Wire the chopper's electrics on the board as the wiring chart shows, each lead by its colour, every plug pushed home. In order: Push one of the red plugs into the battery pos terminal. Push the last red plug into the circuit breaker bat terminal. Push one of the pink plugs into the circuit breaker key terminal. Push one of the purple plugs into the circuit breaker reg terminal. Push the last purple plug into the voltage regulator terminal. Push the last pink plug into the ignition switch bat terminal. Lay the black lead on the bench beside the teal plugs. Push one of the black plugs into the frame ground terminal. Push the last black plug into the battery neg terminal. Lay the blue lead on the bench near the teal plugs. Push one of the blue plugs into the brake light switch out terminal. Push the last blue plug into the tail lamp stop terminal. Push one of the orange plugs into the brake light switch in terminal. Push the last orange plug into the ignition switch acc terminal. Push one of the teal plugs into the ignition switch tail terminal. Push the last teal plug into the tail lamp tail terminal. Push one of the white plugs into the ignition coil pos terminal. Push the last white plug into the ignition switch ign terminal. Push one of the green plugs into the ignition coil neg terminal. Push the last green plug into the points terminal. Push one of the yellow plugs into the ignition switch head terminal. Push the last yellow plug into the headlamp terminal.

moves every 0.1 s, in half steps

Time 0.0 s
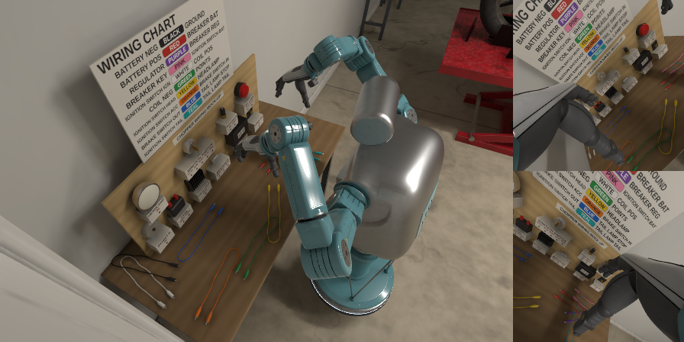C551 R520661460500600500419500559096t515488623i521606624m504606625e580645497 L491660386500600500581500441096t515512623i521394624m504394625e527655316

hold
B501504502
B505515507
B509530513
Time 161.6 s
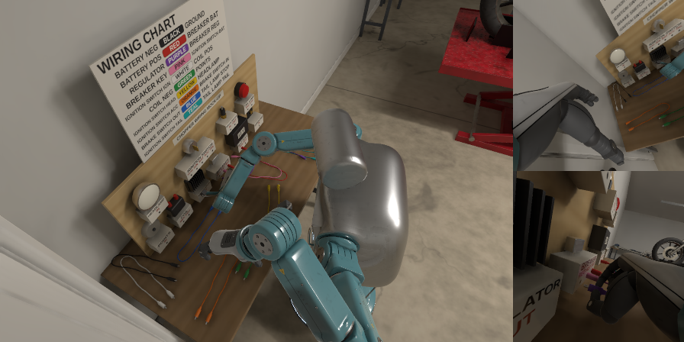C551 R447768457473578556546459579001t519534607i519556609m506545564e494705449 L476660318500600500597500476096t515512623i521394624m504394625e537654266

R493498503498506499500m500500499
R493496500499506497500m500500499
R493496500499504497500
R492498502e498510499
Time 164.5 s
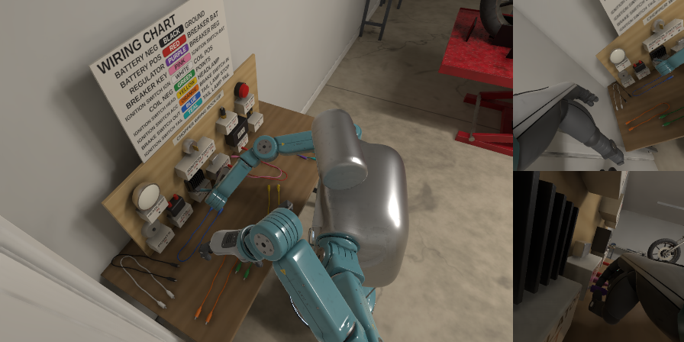C551 R442767459478579556549459577001t516535606i519556609m506545563e495710447 L476660318500600500597500476096t515512623i521394624m504394625e537654267

R483500508
Rt504519488
hold
hold
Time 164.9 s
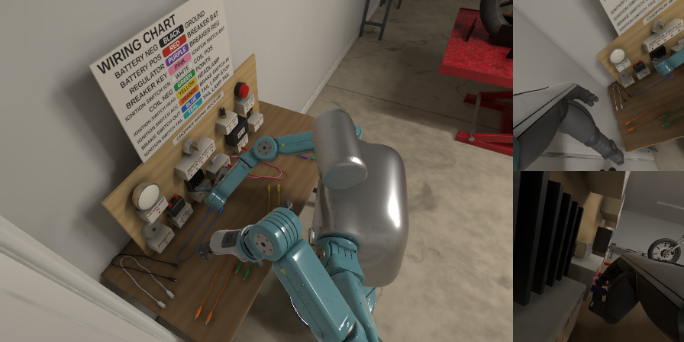C551 R442767460477579556549459577000t516535606i518556609m506545563e495710446 L476660318500600500597500476096t515512623i521394624m504394625e537654267

hold
hold
R494496501t504517490i504480486m500500499
R498496499t504514492i504483488
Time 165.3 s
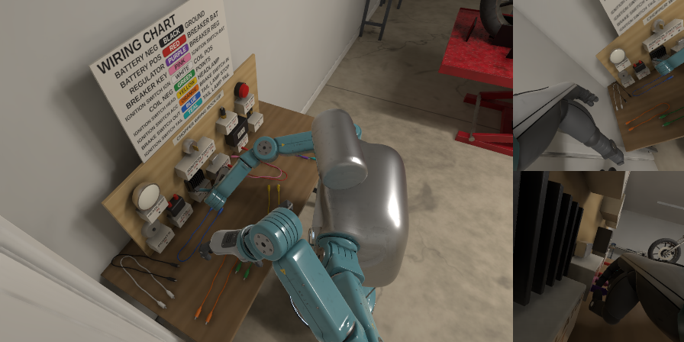C551 R442767460477579556549459577000t516535606i519556609m506545563e495710447 L476660318500600500597500476096t515512623i521394624m504394625e537654267

R504498498t503512493i503485490
R507498497t503511494i503486491
R507498497t503510495i503487492
Ri503488492
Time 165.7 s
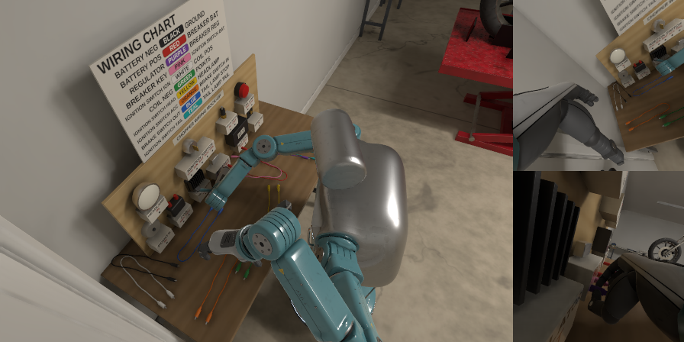C551 R442767460477579556549459577001t517534606i518555609m506545562e495710448 L476660318500600500597500476096t515512623i521394624m504394625e537654267

Rt501509495i502489493
hold
R500500500i501490493
hold
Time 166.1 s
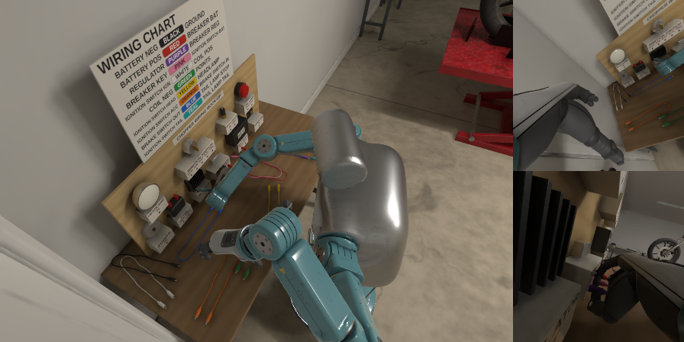C551 R443767460477579557549459577001t517534607i523555609m506545562e495710448 L476660319500600500597500476096t515512623i521394624m504394625e537654267

hold
hold
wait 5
Rt501507496i501492495
Rt500502499i500497499
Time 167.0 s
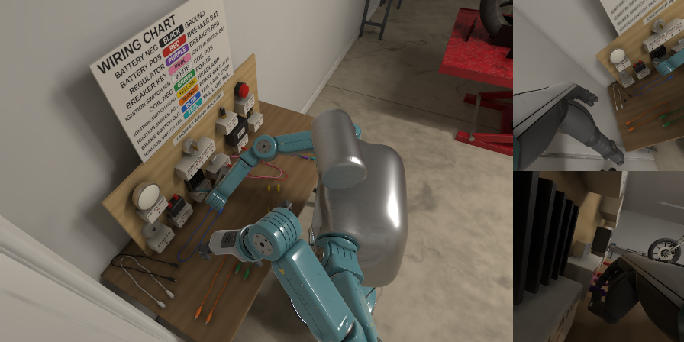C551 R442767460477579556549459577001t517534607i518556609m506545562e495710448 L476660318500600500597500476096t515512623i521394624m504394625e537654267

Rt500499500i500501500
Rt500498500
Rt500498500i500502500
Rt500497500i500503500
Rt500495500i499507500m500500502
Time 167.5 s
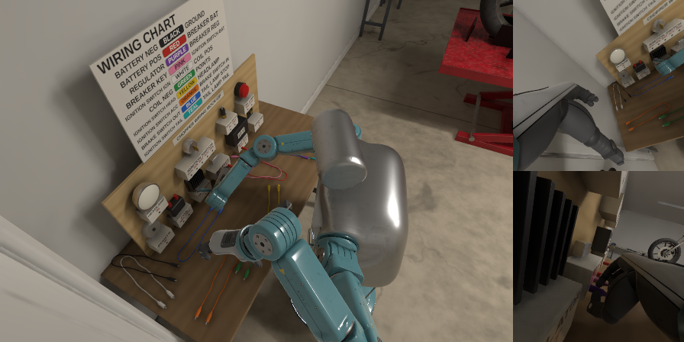C551 R442767460477579556549459577005t517531607i518558609m506545562e495710448 L476660318500600500597500476096t515512623i521394624m504394625e537654267

Rt500495500i499508499m500499506
Rt500499500i499505499m500499508
Rt501501500m500499507
R499498497m500500505
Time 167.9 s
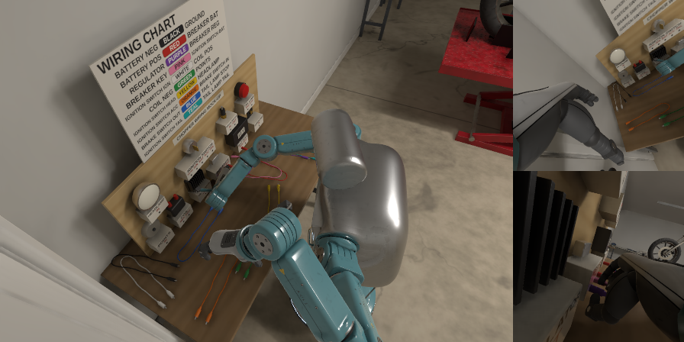C551 R442767460477579556549459577011t517528607i517565608m506543570e495710448 L476660318500600500597500476096t515512623i521394624m504394625e537654267

R504488490m500500504e497480493
R510476480e495462490
R520470472499504502500e494452487
R530470471497510505500e497452486
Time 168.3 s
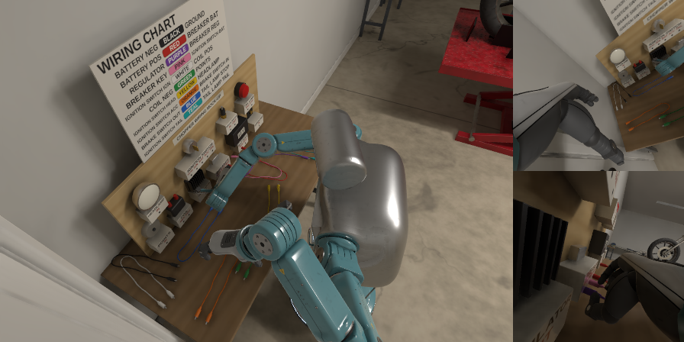C551 R445763456477579556550460577011t517528607i517565608m506543574e494703446 L476660318500600500597500476096t515512623i521394624m504394625e536654267

R539474479494518510500e500454496
R546476491493524515500e501456510
R551482506492528516500
R553486514490530515500e502466542
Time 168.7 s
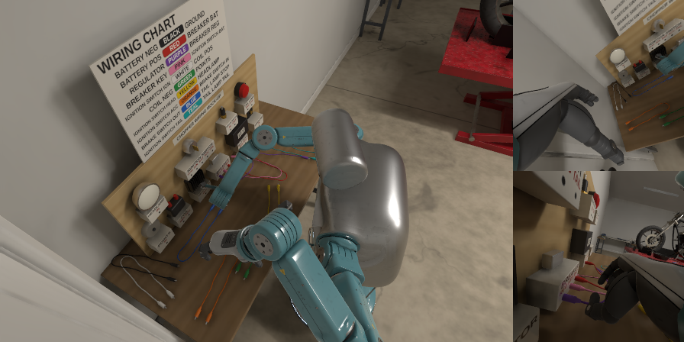C551 R454758453477579556565469570011t517528607i517565608m506543574e494694448 L476660318500600500597500476096t515512623i521394624m504394625e537654266

R555486522490530515500
R558488524492530516500
R558490529492530516500
R554492531489530517500
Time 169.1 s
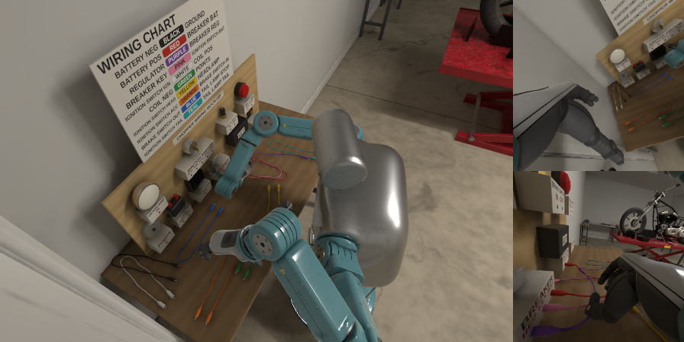C551 R466755458479580556581482556011t517528607i517565608m506543574e496687460 L476660318500600500597500476096t515512623i521394624m504394625e537654266

R555496532489532517500
R556498530490532515500
R552498523493530515500e523476550
R549498516494530513500e521468534
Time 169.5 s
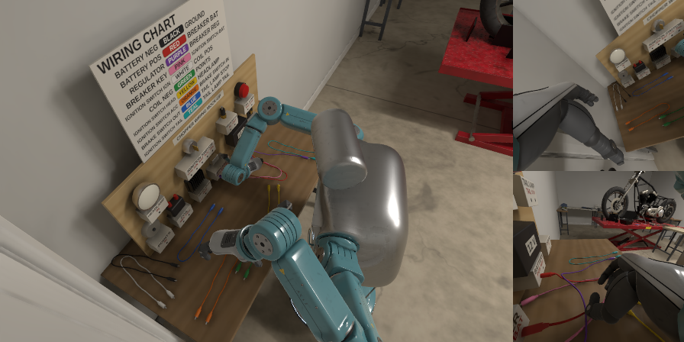C551 R477755464481581555593496538011t517528607i517565608m506543574e501683473 L476660319500600500597500476096t515512623i521394624m504394625e537654266

R546500510495532508500
R545500507498534503500
R546502505500536500500
R547502504501536498500
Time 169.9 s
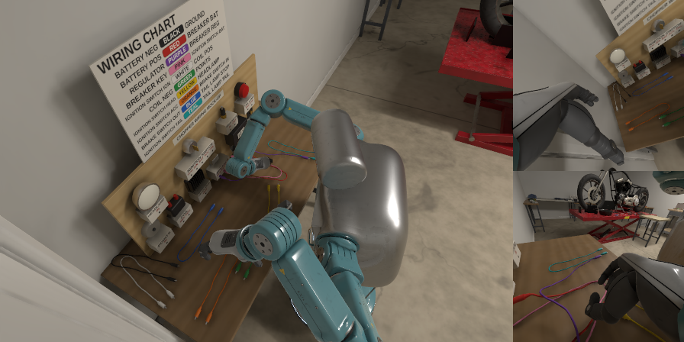C551 R488755466491582557599501514011t517528607i517565608m506543574e504681479 L476660318500600500597500476096t515512623i521394624m504394625e537654267

R548502502500534500500
R548504502500534500500
R547504504498536499500
R546504505498536499500
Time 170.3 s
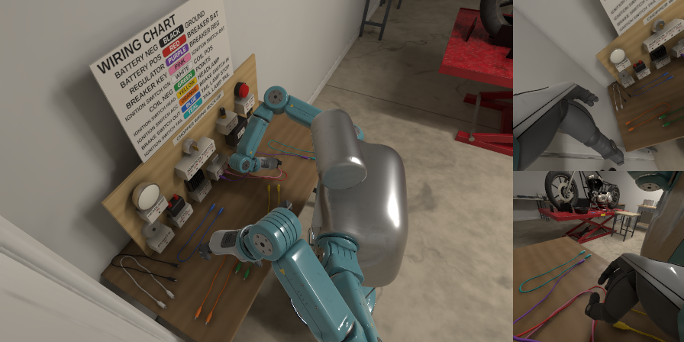C551 R499755467506582557599501489011t517528607i517565608m506543574e507682485 L476660318500600500597500476096t515512623i521394624m504394625e537654267

R543504506500534500500
R540504508500534500500
R536504511500534500500
R532504513500534500500
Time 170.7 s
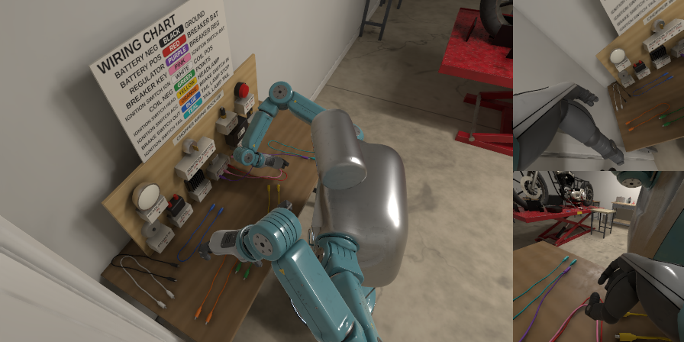C551 R508756468519582554593502464011t517528607i517565608m506543574e513682493 L476660318500600500597500476096t515512623i521394624m504394625e537654267

R527506517500534500500
R523506519500536500500
R522504521500536500500
R522504521498534499500
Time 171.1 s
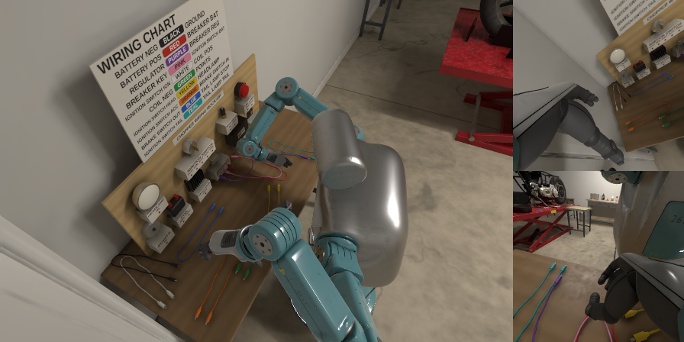C551 R514757472533582547581502441011t517528607i517565608m506543574e520683501 L476660318500600500597500476096t515512623i521394624m504394625e537654267

R522506521498534499500e546516540
R521506523500534500500
R522506525500534500500e556522539
R523506524500534500500e558528539
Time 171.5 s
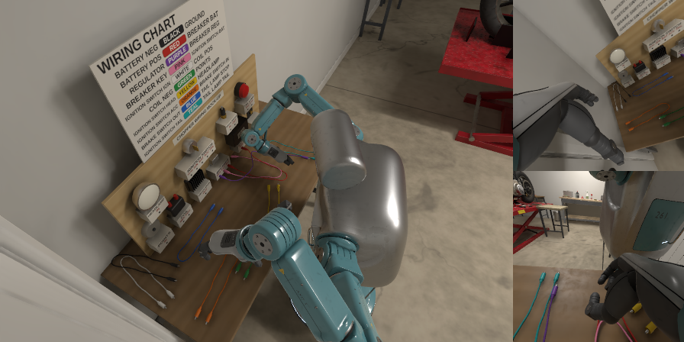C551 R519758476543582537564501423011t517528607i517565608m506543574e531687509 L476660318500600500597500476096t515512623i521394624m504394625e537654266

R524510522500534500500
R522514521500534500500e555526529
R520512522500534500500
R521512523500534500500
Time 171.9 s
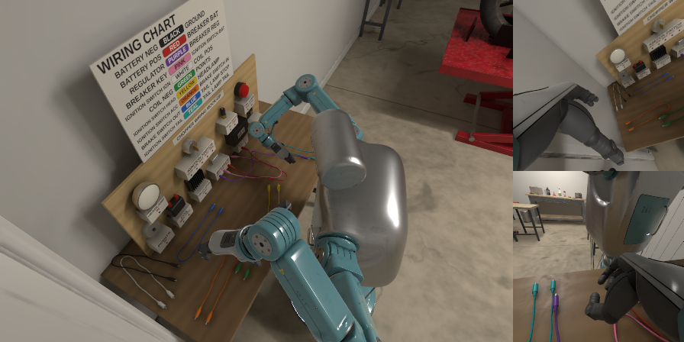C551 R524761480551582525542501409011t517528607i517565608m506543574e543692516 L476660318500600500597500476096t515512623i521394624m504394625e536654267

R520512522500534500500
R518514521500534500500e558524517
R518516521498534499500
R521516523498534499500
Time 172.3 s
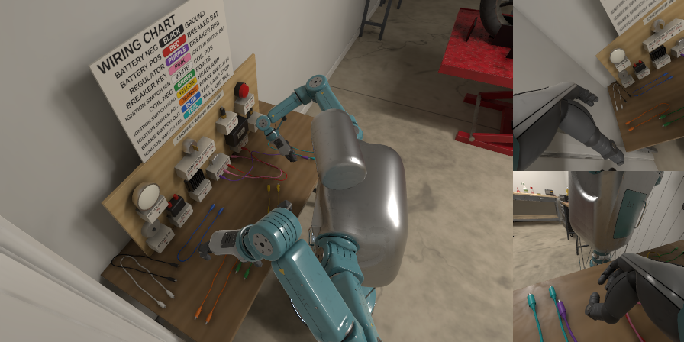C551 R528764484556582511518501402011t517528607i517565608m506543574e554696519 L476660318500600500597500476096t515512623i521394624m504394625e537654267

R521516523500534500500
R522516521500534500500
R522518521500534500500
R521520523500534500500
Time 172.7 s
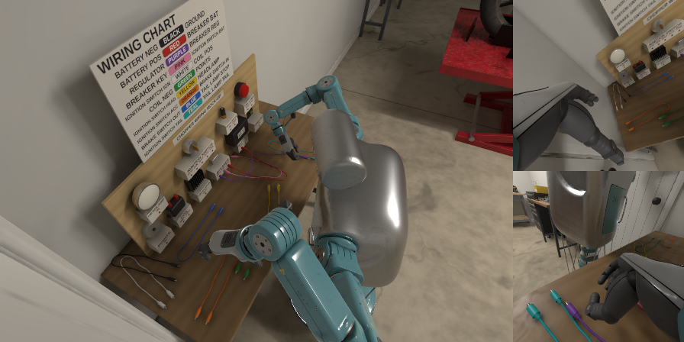C551 R533767488557582496493500400011t517528607i517565608m506543574e566699521 L476660318500600500597500476096t515512623i521394624m504394625e537654267

R518520523500534500500
R517518525500534500500
R514518523500532500500
R513516520500528500500
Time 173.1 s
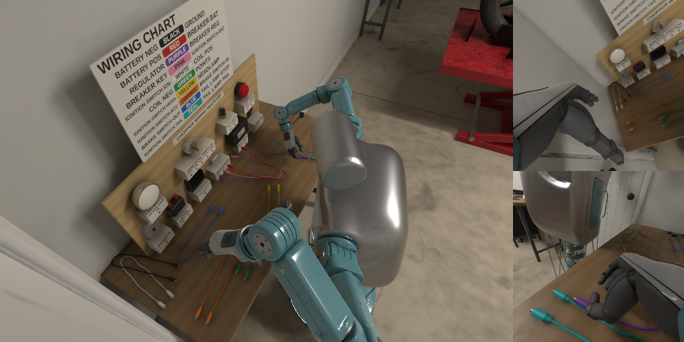C551 R536771493555582482468500405011t517528607i517565608m506543574e576701520 L476660318500600500597500476096t515512623i521394624m504394625e537654267

R511512516500522500500
R509508512500516500500
R506504506
hold
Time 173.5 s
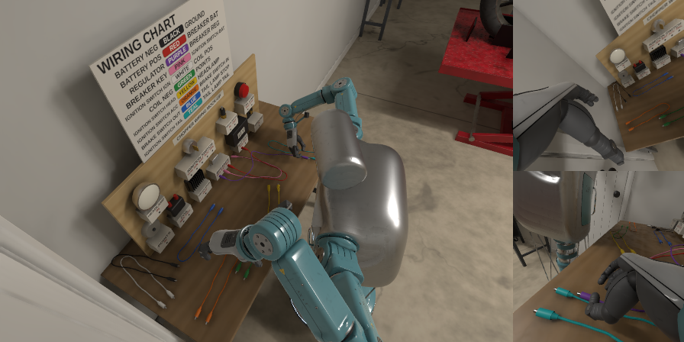C551 R538773495552582475457500410011t517528607i517565608m506543574e581701520 L476660318500600500597500476096t515512623i521394624m504394625e537654267

R500500500
hold
hold
R502502497500502500500
R506506494
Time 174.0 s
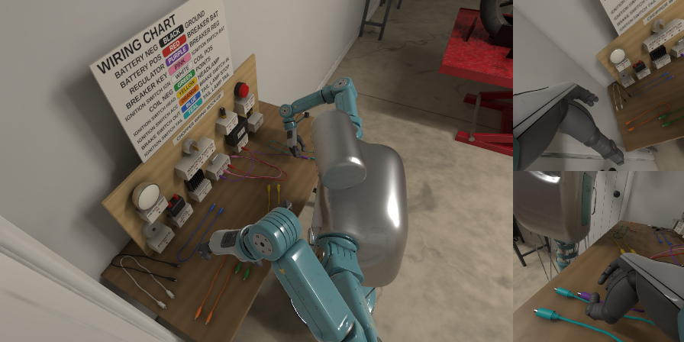C551 R538773495552582475457500410011t517528607i517565608m506543574e581701520 L476660318500600500597500476096t515512623i521394624m504394625e537654267

R510510492500502500500
R511514490500502500500
R510518492500504500500
R509522494
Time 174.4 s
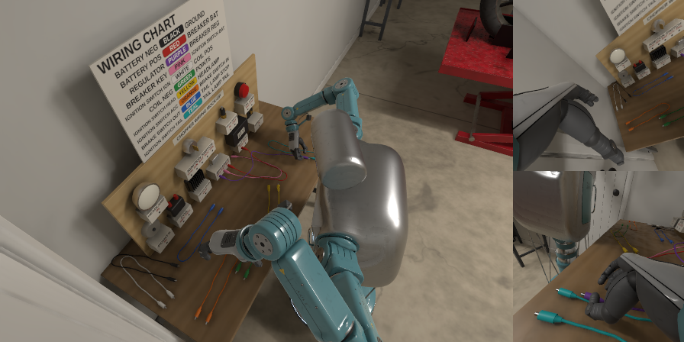C551 R540776493552582474455500411011t517528607i517565608m506543574e583702519 L476660318500600500597500476096t515512623i521394624m504394625e537654267

R505524496
R503524499500502500500
R500520500
R502514501
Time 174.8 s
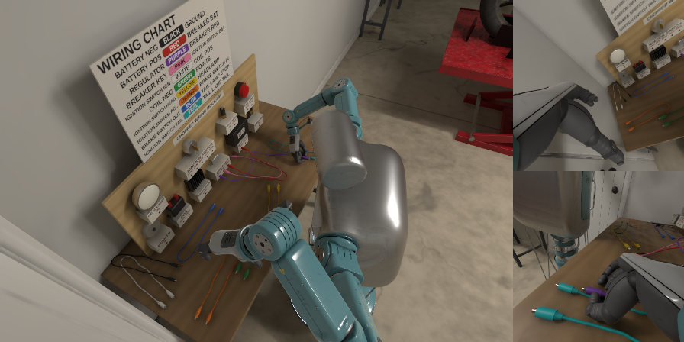C551 R541781493551582473454500411011t518528606i517565608m506543574e581702520 L476660318500600500597500476096t515512623i521394624m504394625e537654267

R503508499
hold
R501506498t498500501
hold
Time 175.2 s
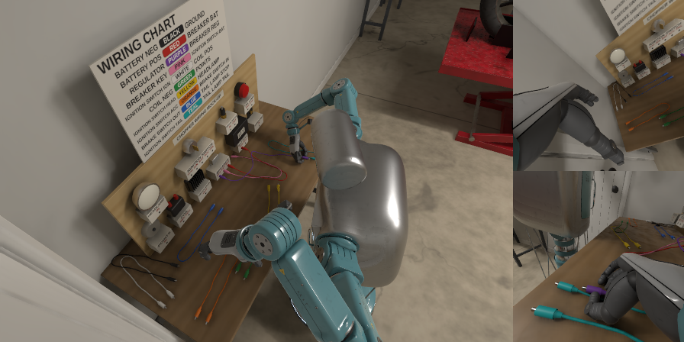C551 R541781493551582473454500411010t519529605i517565608m506543574e581702520 L476660318500600500597500476096t515512623i521394624m504394625e537654267

hold
hold
Ri500496499
Rt499499501i501495500
Ri501495500
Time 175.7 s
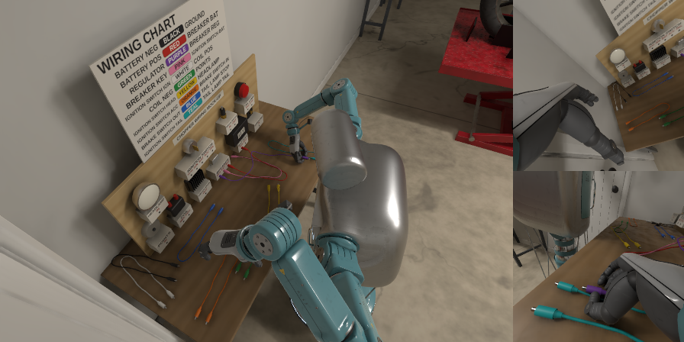C551 R541781493551582473454500411009t519529605i518562608m506543574e581702520 L476660318500600500597500476096t515512623i521394624m504394625e537654267

Ri501495500
Ri500495500
Ri500495500
Ri500495500
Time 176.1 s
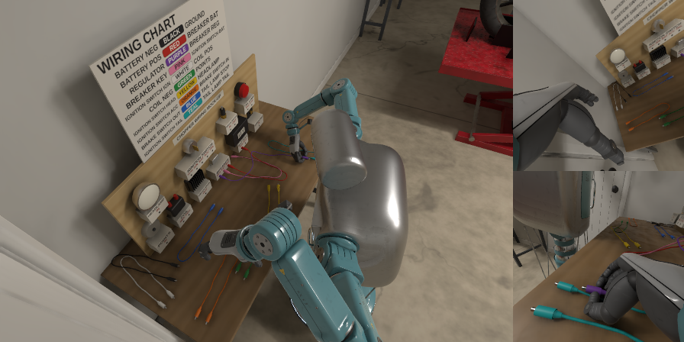C551 R541781493551582473454500411006t519528605i519556608m507543574e581702520 L476660318500600500597500476096t515512623i521394624m504394625e537654267

Ri500495500
Ri501495499
Rt498501501i500498499
Rt499505500i501496498m500500498
